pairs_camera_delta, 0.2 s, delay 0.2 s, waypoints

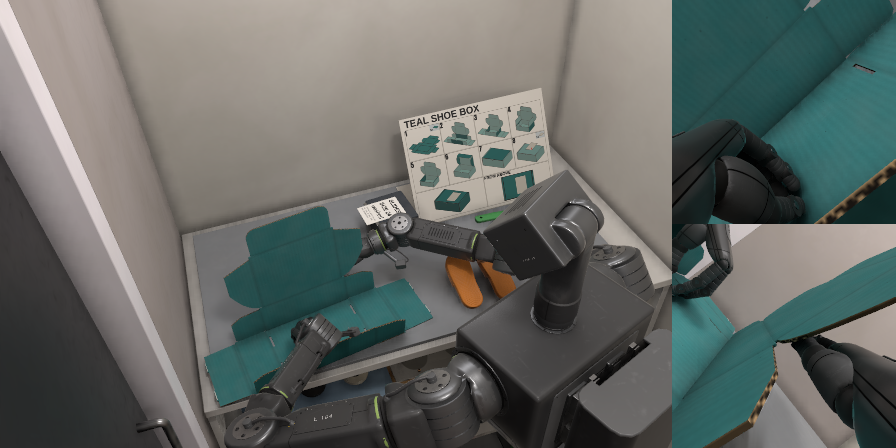R 0 125 1583, -53 66 52, -78 -16 -60, 22, tips 44 88 62, 22 120 81, 4 126 89, -15 122 82, -33 103 72. L -48 284 1452, 6 70 71, 40 63 -66, 4, tips 13 -31 105, 17 -48 105, 3 -48 105, -10 -48 103, -23 -50 92. Base. Camera 1203, -9 -74 -67

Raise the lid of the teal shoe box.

R: position x=+13 y=+16 z=-16 rotation rx=+2.1 ry=+1.4 rz=-5.7 grip=+1 thumb thumb_x=+5 thumb_y=-2 thumb_z=+0 index index_x=+0 index_y=+0 index_z=-1 middle middle_x=+0 middle_y=+2 middle_z=-3 ring ring_x=+0 ring_y=+0 ring_z=+0 little little_x=+0 little_y=+0 little_z=-1 | L: position x=+1 y=+6 z=+4 rotation rx=-0.2 ry=-0.1 rz=+0.0 grip=+9 thumb thumb_x=+0 thumb_y=+10 thumb_z=+2 index index_x=+0 index_y=+0 index_z=+0 middle middle_x=+0 middle_y=+0 middle_z=+0 ring ring_x=+0 ring_y=+0 ring_z=+0 little little_x=+0 little_y=+0 little_z=+0 | base forward=+0 left=+0 turn_left=+0.0
